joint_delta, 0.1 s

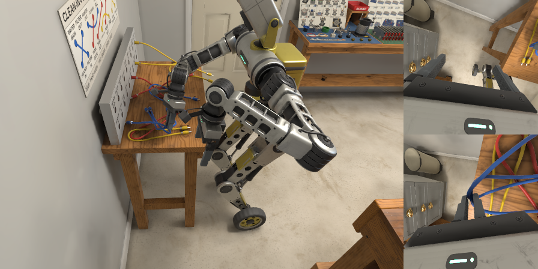R joints 62 3 -67 95 50 -90 61, 428 116 881, 25 33 -91, 34 -91 -24, 13. L joints 116 91 -93 124 -83 100 -146, 337 380 1011, 19 0 -98, 0 -100 0, 110. Torso joints 354. Base. Camera 442 920 1590, -14 -71 -69, -99 15 4

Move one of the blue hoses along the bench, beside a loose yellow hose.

R488503458547489483483487
